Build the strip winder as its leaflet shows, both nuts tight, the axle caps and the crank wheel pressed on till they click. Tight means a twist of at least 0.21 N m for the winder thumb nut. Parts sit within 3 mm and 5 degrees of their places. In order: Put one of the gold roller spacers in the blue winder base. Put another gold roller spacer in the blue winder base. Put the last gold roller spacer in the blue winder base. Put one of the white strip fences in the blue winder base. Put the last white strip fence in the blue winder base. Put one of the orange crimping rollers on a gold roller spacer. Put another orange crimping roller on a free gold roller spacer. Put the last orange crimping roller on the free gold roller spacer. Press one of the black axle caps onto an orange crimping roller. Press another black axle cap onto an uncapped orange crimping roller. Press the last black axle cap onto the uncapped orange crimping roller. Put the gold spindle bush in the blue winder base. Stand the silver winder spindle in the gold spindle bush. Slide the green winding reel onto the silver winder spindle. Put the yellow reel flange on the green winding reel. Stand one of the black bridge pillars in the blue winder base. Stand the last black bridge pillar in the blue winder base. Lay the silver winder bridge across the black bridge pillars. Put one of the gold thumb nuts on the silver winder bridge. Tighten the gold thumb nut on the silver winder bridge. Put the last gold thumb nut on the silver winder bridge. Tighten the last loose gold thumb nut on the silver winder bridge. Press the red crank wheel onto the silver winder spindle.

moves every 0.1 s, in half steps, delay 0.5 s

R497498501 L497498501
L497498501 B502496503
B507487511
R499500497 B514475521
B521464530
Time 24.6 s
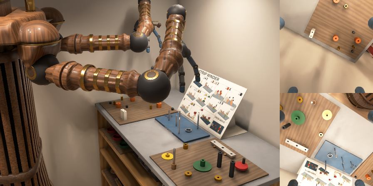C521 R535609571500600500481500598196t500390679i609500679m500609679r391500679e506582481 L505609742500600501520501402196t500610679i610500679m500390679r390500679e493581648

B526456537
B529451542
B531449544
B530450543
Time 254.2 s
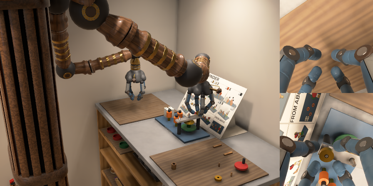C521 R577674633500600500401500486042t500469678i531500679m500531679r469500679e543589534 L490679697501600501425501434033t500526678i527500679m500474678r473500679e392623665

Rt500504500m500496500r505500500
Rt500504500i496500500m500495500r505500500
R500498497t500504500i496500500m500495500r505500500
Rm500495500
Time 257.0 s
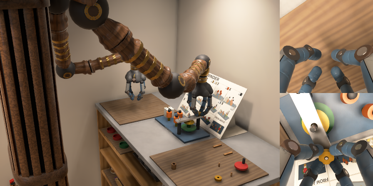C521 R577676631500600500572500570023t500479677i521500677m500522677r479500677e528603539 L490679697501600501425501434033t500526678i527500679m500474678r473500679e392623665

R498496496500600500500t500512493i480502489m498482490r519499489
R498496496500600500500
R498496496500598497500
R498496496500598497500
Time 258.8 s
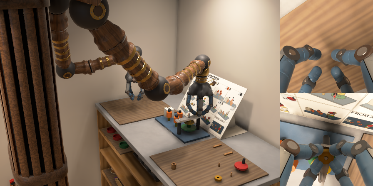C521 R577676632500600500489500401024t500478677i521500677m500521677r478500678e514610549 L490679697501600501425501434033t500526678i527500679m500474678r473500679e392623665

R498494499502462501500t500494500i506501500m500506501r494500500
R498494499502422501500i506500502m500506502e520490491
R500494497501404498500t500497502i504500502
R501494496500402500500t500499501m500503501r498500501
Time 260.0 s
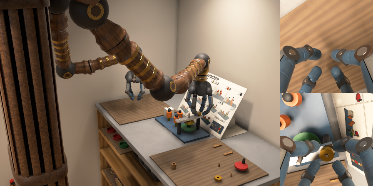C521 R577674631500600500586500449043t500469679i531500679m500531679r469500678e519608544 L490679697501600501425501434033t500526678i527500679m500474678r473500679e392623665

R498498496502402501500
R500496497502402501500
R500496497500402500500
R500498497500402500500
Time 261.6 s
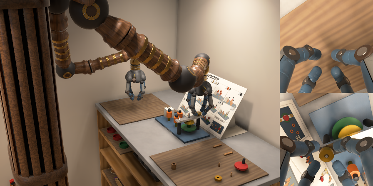C521 R578674632501600500419501559043t500469679i531500679m500531679r469500679e537595535 L490679697501600501425501434033t500526678i527500679m500474678r473500679e392623665

R498500499502400501500e548424507
R500500497500398500500e550408514
R501500496500412500500t500504500i496500500m500496500r503500500e539416521
R501500496500450503500t500505500i495500500m500495500r504500500
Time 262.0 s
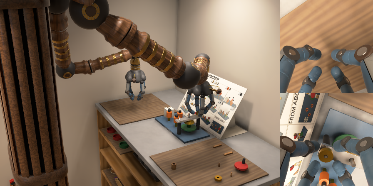C521 R578675632501600500401501488043t500469679i531500679m500531679r469500679e541591534 L490679697501600501425501434033t500526678i527500679m500474678r473500679e392623665

Rm500495500r504500500
R498500496502500501500t500505500i495500500m500495500r505500500
Rt500504500i495500500m500495500r505500500
Rt500501500i498500500m500499500r502500500
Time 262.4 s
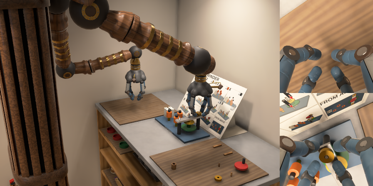C521 R577676633501600500437500423043t500469679i531500679m500531679r469500679e550576535 L490679697501600501425501434033t500526678i527500679m500474678r473500679e392623665

R497498498500514500500t500505497i492500496m500491496r508500496
R497498498500552500500t500508496i488500494m500488494r512500494e477544500
R498496499500588500500t500509496i488500494m500488494r512500494e455584495
R500498497500600500500t500510495i485500492m499484492r514500493e443594501
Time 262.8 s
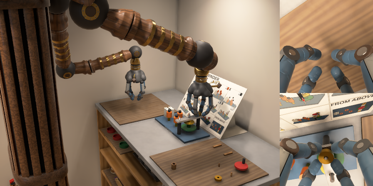C521 R577676632500600500448500415030t500475679i526500679m500525679r474500679e553571536 L490679697501600501425501434033t500526678i527500679m500474678r473500679e392623665

R498498496501602498500t500510495i483501491m498483491r515499492e451572510
R498498496500602497500i484501491
R500498497498600499500t500509495i486501492m498485491r514499492
R500498497498598499500i487501493m499485492r513499493
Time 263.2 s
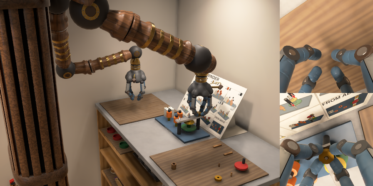C521 R577676632500600500427500432025t500478678i522500678m501522678r478500678e551575535 L490679697501600501425501434033t500526678i527500679m500474678r473500679e392623665

R500498497500598500500
R500496497500598500500
R500496497498600499500r514499493
R500498497498600499500e484510513
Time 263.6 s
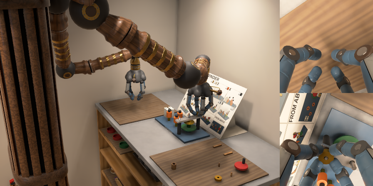C521 R578676632500600500400500502024t500478678i521500677m500521678r478500677e541591534 L490679697501600501425501434033t500526678i527500679m500474678r473500679e392623665

R500496497501598498500
R500496497501598498500
R498498496500598500500
R500498497498598499500
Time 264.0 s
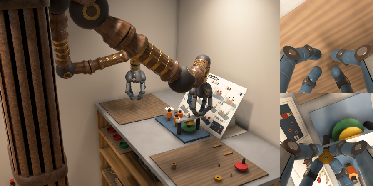C521 R578676632500600500422500563024t500478677i521500677m500522678r478500677e537596535 L490679697501600501425501434033t500526678i527500679m500474678r473500679e392623665

R500498497498600499500e486506517
R498496496500600500500
R498498496500598500500
R498498496500598500500i485501492m498484491r513499493
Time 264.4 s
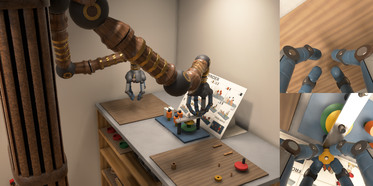C521 R578676631500600500496500600024t500478678i521500678m501522678r478500677e533600537 L490679697501600501425501434033t500526678i527500679m500474678r473500679e392623665

R498496496500598500500
R498498496500600500500
R498498496498600499500e488502516
R498496496498598499500
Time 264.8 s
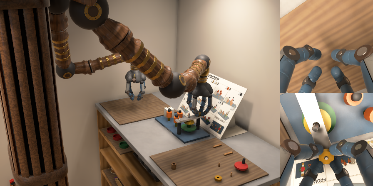C521 R577676631500600500566501575024t500478678i521500678m501522678r478500677e528603539 L490679697501600501425501434033t500526678i527500679m500474678r473500679e392623665

R498498496501598498500
R498498496501598498500
R498498496498598499500
R498498496498598499500
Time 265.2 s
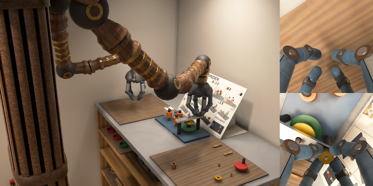C521 R577676631499600500600501509024t500478678i521500677m501521678r478500677e523606542 L490679697501600501425501434033t500526678i527500679m500474678r473500679e392623665

R498498496500600500500e489500514
R498498496500600500500
R498498496498598499500t500511494m498484491r514501492
R497496498498576499500
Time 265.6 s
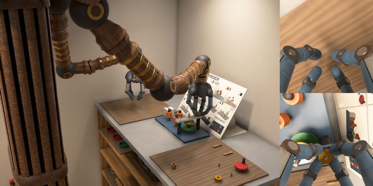C521 R577676632499600500579501438024t500478678i521500677m500521677r478499677e519608544 L490679697501600501425501434033t500526678i527500679m500474678r473500679e392623665

R497496498501536498500m499484491
Ri484501491r515500492
hold
hold
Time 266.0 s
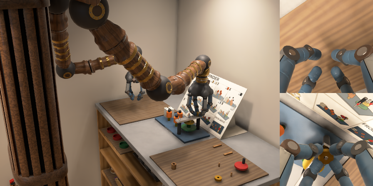C521 R577676632499600500514501401024t500478678i521500677m500521677r478499677e516609547 L490679697501600501425501434033t500526678i527500679m500474678r473500679e392623665

Rt500506498i492500496m499491496r508500497
R498494496t500500501i499500500m500499500r500501500
Rt500499500i501500500m500501500r499500500
Rt500499499i501500499m500501499r499500499
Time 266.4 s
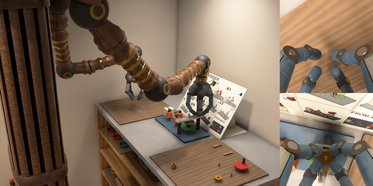C521 R577676632500600501489501401024t500478678i521500677m500521677r478499677e513610548 L490679697501600501425501434033t500526678i527500679m500474678r473500679e392623665

Rt500498499i502500499m500502499r498500499
R498494499500494500500t500498499i502500499m500503499r497500499
R498492499500458500500t500494500i507500501m500507501r494500501
R500494497500420500500r495501501
R500494497500404500500t500496501m500505501r496501501e527486491
R500494497500402500500m500503501
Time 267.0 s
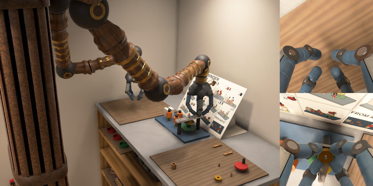C521 R577676632500600501489501401027t500476678i523500678m500523678r476499678e513610548 L490679697501600501425501434033t500526678i527500679m500474678r473500679e392623665

R501494496500402500500
R501494496500402500500i501500500
R498496496502400501500
R498496496500400503500e527482491
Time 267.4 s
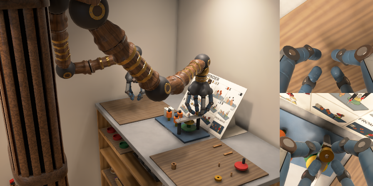C521 R577675632500600500520501402038t500470678i529500678m500528678r471499678e515610547 L490679697501600501425501434033t500526678i527500679m500474678r473500679e392623665

R500498497500402500500
R502498497500402500500
R498498496499402502500
R497496498502402501500
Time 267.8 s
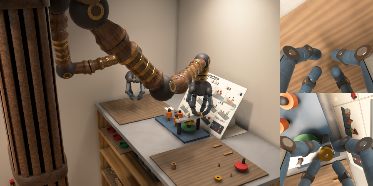C521 R577674632500600500582500443042t500469679i531500678m500531679r469500678e519608544 L490679697501600501425501434033t500526678i527500679m500474678r473500679e392623665

R498498499502402501500e526480493
R500498497500402500500
R501498496500402500500
R498498496502402501500
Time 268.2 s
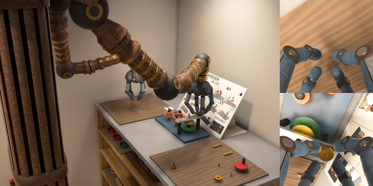C521 R577674631500600499599500515042t500469679i531500679m500531679r469500678e524606541 L490679697501600501425501434033t500526678i527500679m500474678r473500679e392623665

R498498496499402502500
R500496497500402500500e527472498
R500496497502402501500
R500498497502402501500
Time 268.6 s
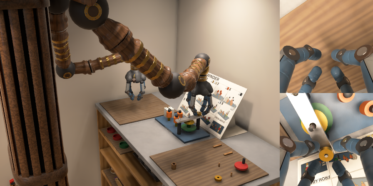C521 R577674631500600499562500579042t500469679i531500679m500531679r469500678e528603539 L490679697501600501425501434033t500526678i527500679m500474678r473500679e392623665

R497498498500400500500
R498496496500400500500
R500496497500402500500
R498500496500402500500e523474500
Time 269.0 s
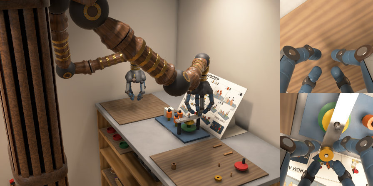C521 R578674631501600499491501600042t500469679i531500679m500531679r469500678e533599537 L490679697501600501425501434033t500526678i527500679m500474678r473500679e392623665

R498500496502402501500
R500502497502402501500
R500502497500402500500
R500502497500402500500
